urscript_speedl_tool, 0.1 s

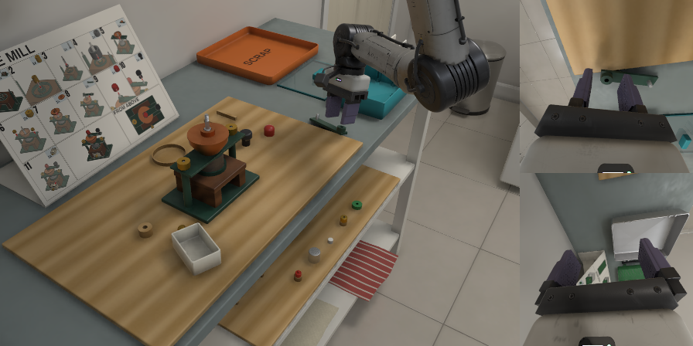R -496 301 600, 0 100 0, 85 0 -53, 94. L 188 616 1039, -12 97 -22, -58 12 81, 42. Base. Camera 1526, 0 60 80, 100 0 0

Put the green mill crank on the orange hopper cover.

speedl(in_tool([0.000, 0.000, 0.000, 0.00, 0.00, 0.00]), a=5) # right
rq_move(0) # right
speedl(in_tool([-0.022, 0.003, 0.068, -0.12, 0.07, -0.26]), a=5) # left
rq_move(141) # left
set_base([0.000, 0.000, 0.00])
